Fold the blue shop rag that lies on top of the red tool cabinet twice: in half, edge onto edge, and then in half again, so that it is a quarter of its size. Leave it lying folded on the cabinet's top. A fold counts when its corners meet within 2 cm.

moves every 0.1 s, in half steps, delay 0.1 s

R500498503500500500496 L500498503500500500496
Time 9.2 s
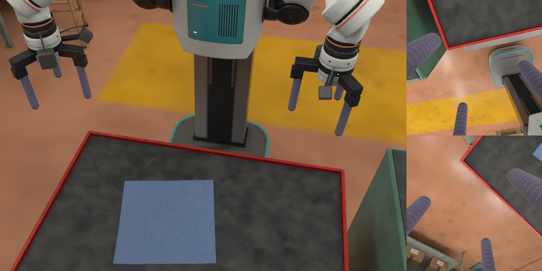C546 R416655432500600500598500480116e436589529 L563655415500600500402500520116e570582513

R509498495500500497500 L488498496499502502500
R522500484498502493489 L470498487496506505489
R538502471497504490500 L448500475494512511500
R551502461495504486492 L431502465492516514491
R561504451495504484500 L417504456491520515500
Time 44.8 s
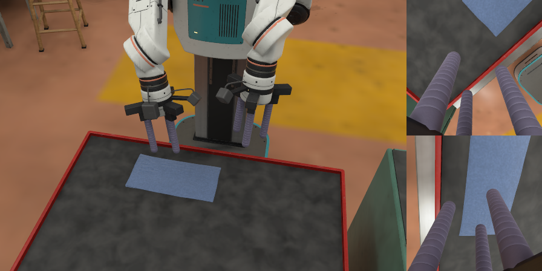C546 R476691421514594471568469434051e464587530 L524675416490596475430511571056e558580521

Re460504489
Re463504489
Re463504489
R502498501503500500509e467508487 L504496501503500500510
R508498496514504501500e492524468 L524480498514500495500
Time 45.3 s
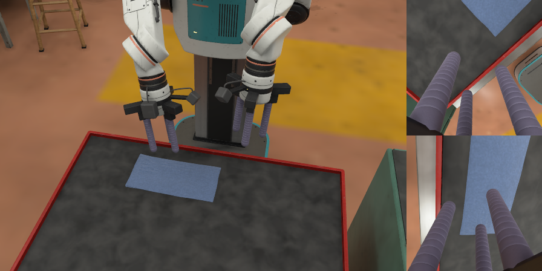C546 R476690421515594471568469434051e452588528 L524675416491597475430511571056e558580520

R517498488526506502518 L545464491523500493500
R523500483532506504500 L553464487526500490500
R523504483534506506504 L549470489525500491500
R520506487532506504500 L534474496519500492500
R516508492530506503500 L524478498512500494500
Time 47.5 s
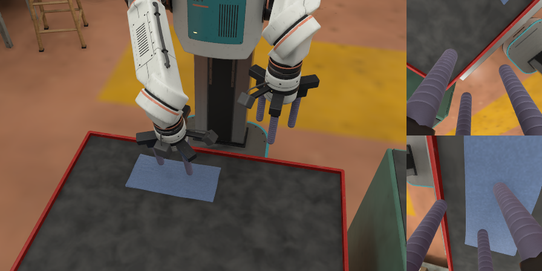C546 R483695415509597521560512421073e460621499 L537665412500600501431500572066e562586507

R496522522 L498498503
R498516509
R499512502
R499506502
R499502504
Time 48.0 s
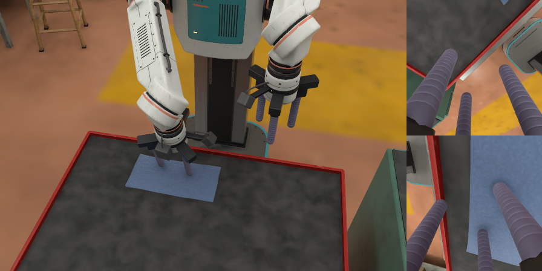C546 R483701418508597521562512423073e459618501 L537665412500600501431500572066e562586507

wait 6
R499506504
hold
R499508504
hold
R499506504
hold
hold
R499506504500500500490
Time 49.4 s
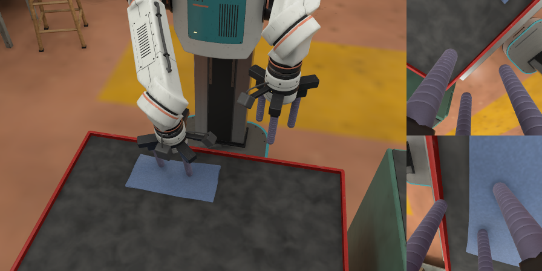C546 R483701419508598521562511423073e459618501 L537665412500600501431500572066e561586507

R499508502501502498500
R498506499503506500490
R498506499503508500490
R498506499500510500490
R498508499500510500490
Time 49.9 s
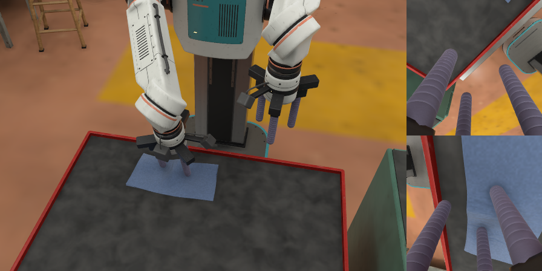C546 R483701418510597521559511420057e459619500 L537665412500600500431500572066e561586507

R498506499503512500490
R498506499503516500490
R498506499500516500490
R498506499500516500490
R500504500500518500490
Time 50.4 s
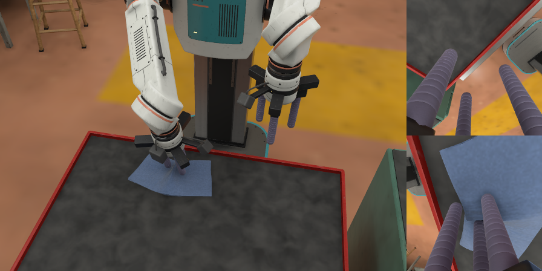C546 R482701416512597519548512413032e459619500 L537665412500600501431500572066e562586507

R498506499500520500490
R498504499500520500490
R497506500500514500500
R499504502500508500493
R497506500500506500493
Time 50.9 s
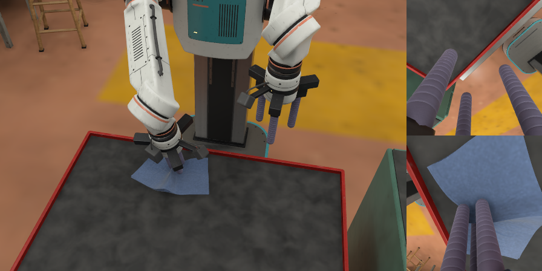C546 R482702415515597517534511407011e459619500 L537665412500600500431500572066e562586507

R497506500500506500495
R498506503500504500495
R498506503500502500495
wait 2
R498504503
R498498503e498502493 L499490502e498496493
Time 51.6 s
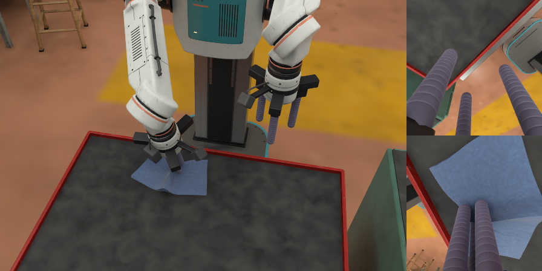C546 R482702415515597517531512406010e458619500 L537665412500600500431500572066e562586507

R498484503e498490493 L499478502e498482493
R499466504e499476494 L499464504e498470493
R499452504e499470494 L501452506e498466493
R499446504e499470494 L499446504e499464492
R499450504e499470494 L498450503e499466492
